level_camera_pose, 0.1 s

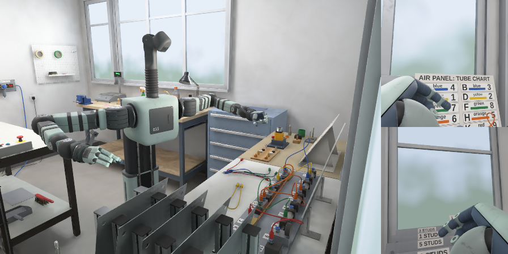R -231 313 791, 91 41 4, 25 -46 -85, 17, tips 12 19 104, 13 60 105, 6 36 62, -8 34 55. L 350 315 1293, -18 41 -89, -81 45 38, 16, tips 13 -19 104, 13 -60 106, 5 -36 62, -8 -34 55. Base. Camera 632, 0 25 97, 100 1 0
R442578448591541504525454415017t500500500i500500500m500500500r500500500 L587579573482541411419545538016t500500500i500500500m500500500r500500500 B500500500

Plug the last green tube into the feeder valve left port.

Ri500499500m500500499 B491522547
